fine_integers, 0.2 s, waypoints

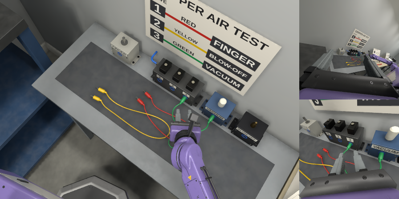R 546 -264 88, 77 29 -56, 36 -93 0, 30. L 322 458 367, 72 -69 -7, -64 -71 30, 94. Camera 206 -293 1010, 34 16 -93, 42 -91 0
54601,-26352,8844,-25950,-4815,-13696,2962,32209,45830,36657,18494,-4299,15265,9400

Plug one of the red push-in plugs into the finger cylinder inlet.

54412,-23016,8924,-24362,-7553,-12980,2962,32260,45828,36651,18496,-4299,15263,9400
